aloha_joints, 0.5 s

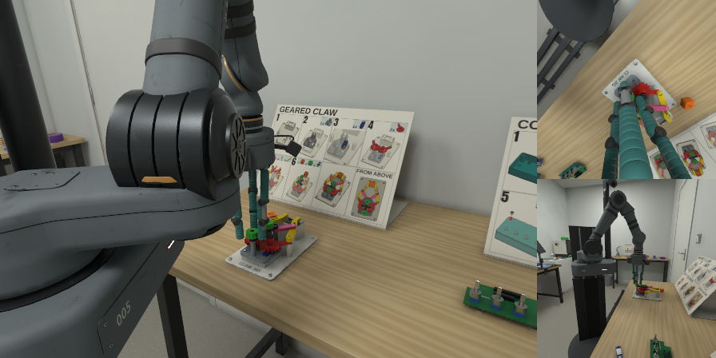R joints -14 -72 23 131 -7 30 -159, 231 315 85, 0 0 -100, -84 55 0, 34. Torso joints 747. Base. Camera 324 -262 399, -9 94 -34, 100 8 -4
[-0.237, -1.264, 0.402, 2.286, -0.127, 0.523, -2.772, 0.27, 0.747, 0.000, 0.000, 0.000]

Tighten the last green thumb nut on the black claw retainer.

[-0.234, -1.269, 0.400, 2.290, -0.126, 0.513, -2.786, 0.08, 0.747, 0.000, 0.000, 0.000]
